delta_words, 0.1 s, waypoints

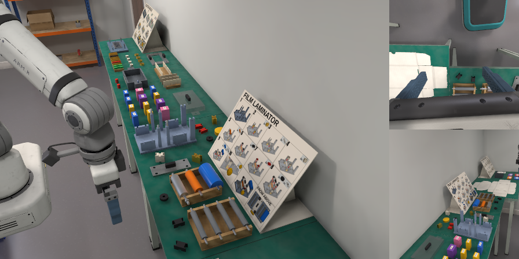R -200 505 501, 0 100 0, -43 0 90, 110. Base. Camera 789, -1 55 84, 100 3 0

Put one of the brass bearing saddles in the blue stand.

R right 0 B522500500
